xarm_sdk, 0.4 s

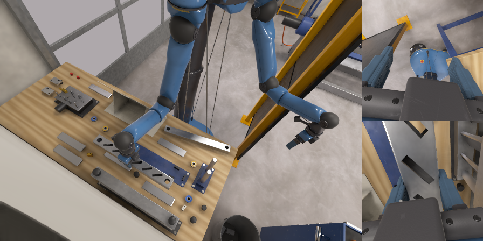R 295 -582 1018, 0 0 -100, 52 -85 0, 50. L 623 231 1069, 0 0 -100, 0 -100 0, 94. Base. Camera 643 -584 1884, -43 33 -84, 49 87 9
right.set_servo_cartesian([295.5, -581.6, 1017.9, -179.9, -0.3, 31.6])
right.set_gripper_position(451)
left.set_servo_cartesian([623.0, 231.3, 1068.6, -180.0, 0.1, 0.0])
left.set_gripper_position(850)
base.move(0.0, 0.0, 0.0)

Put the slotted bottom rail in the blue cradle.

right.set_servo_cartesian([295.0, -581.7, 1019.4, -180.0, -0.4, 31.6])
right.set_gripper_position(316)
left.set_servo_cartesian([622.5, 231.3, 1068.9, -180.0, 0.0, 0.0])
base.move(32.0, 19.3, -0.2)
